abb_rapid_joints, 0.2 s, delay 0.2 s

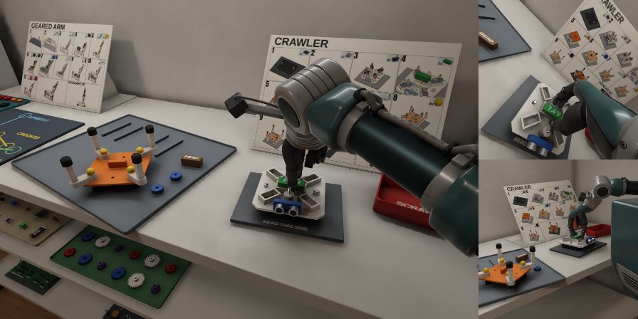R joints 96 37 -86 107 71 -68 44, 557 -3 66, 0 0 -100, 87 48 0, 27, tips 15 25 124, 23 66 126, 7 68 125, -9 35 62, -21 39 54. Torso joints 548. Camera 171 -230 377, 62 59 -53, 68 -73 -1
MoveAbsJ [95.7,37.4,-86.1,106.5,71.5,-68.0,44.3], vmax, fine, tool0;
g_MoveTo 27.1;
Set_thumb [14.9,25.2,124.4];
Set_index [23.4,66.4,125.5];
Set_middle [6.5,68.3,125.0];
Set_ring [-9.3,35.4,61.8];
Set_little [-20.8,39.5,53.9];
Set_torso [547.7];

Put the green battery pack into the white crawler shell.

MoveAbsJ [98.7,31.7,-83.7,107.1,74.1,-71.7,46.4], vmax, fine, tool0;
g_MoveTo 28.7;
Set_thumb [15.0,25.0,124.4];
Set_index [23.4,67.4,125.5];
Set_middle [6.9,69.8,125.5];
Set_ring [-9.3,36.4,62.8];
Set_little [-20.8,39.5,54.9];
